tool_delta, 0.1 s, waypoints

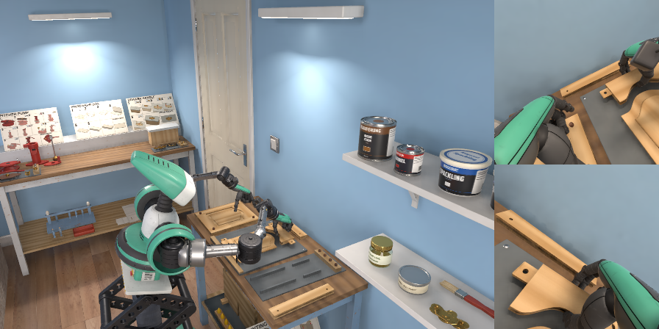R 150 1047 1656, 3 100 6, 88 -5 47, 40, tips 15 19 124, 23 73 125, 7 74 125, -10 43 56, -22 42 51. L -33 976 1784, 5 96 -26, -88 -8 -47, 72, tips 15 12 123, 15 -106 124, 6 -44 74, -10 -40 66, -22 -39 59. Base. Camera 1089, -1 38 93, 100 2 0

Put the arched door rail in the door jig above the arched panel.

R504500504500500500485t501519496i499490498m500490497r500500500l501499501 L501501500500500500501t500500500i501501500m500500500r500500500l500500500 B500500500
